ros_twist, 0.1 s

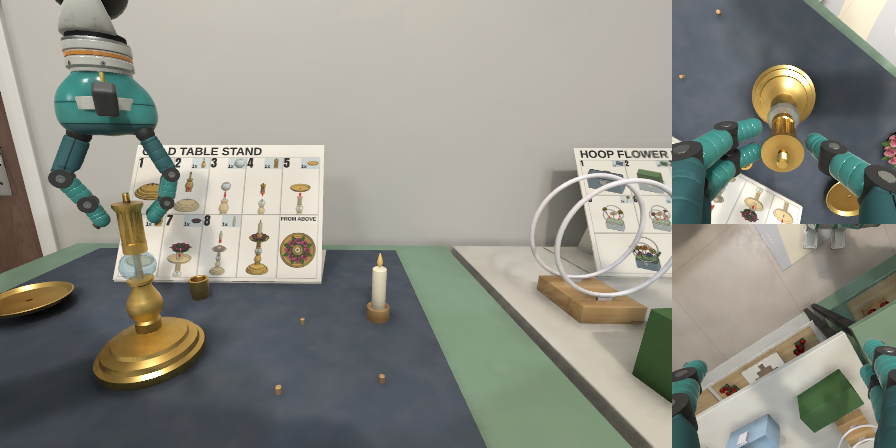R 424 -302 311, 0 0 -100, 0 100 0, 126, tips 0 -75 146, 12 74 147, -12 74 147. L 370 446 206, 0 -1 -100, -88 48 0, 35, tips 0 26 146, 12 -26 147, -12 -25 147. Base. Camera 188 49 290, 82 50 -26, 52 -85 0

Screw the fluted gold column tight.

right_twist: {linear: {x: 0.000, y: 0.000, z: 0.000}, angular: {x: 0.00, y: 0.00, z: 0.00}}
right_gripper: {position: 0.126}
right_thumb: {thumb_x: 0.000, thumb_y: 0.000, thumb_z: 0.000}
right_index: {index_x: 0.000, index_y: 0.000, index_z: 0.000}
right_middle: {middle_x: 0.000, middle_y: 0.000, middle_z: 0.000}
left_twist: {linear: {x: -0.006, y: -0.004, z: 0.002}, angular: {x: 0.01, y: -0.01, z: 2.25}}
left_gripper: {position: 0.036}
left_thumb: {thumb_x: 0.000, thumb_y: 0.000, thumb_z: 0.000}
left_index: {index_x: 0.000, index_y: 0.000, index_z: 0.000}
left_middle: {middle_x: 0.000, middle_y: 0.000, middle_z: 0.000}
cmd_vel: {linear: {x: 0.000, y: 0.000}, angular: {z: 0.00}}
